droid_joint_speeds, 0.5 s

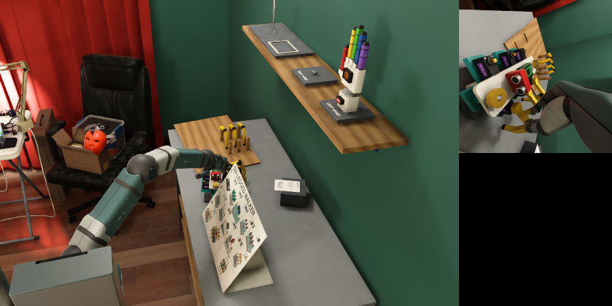R joints 52 53 68 11 -48, 526 -614 132, -14 -54 -83, 97 -26 0, 4, tips 15 34 125, 15 61 125, 6 44 74. Torso joints 602. Base. Camera -826 -222 1258, 78 -22 -58, -27 -96 0

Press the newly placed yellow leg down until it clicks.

[0.01, 0.04, -0.16, 0.27, 0.57, 1.00, 0.000, 0.015, 0.000, 0.002, -0.013, 0.000, 0.000, 0.000, 0.000, 0.000, 0.000, 0.000, 0.000]
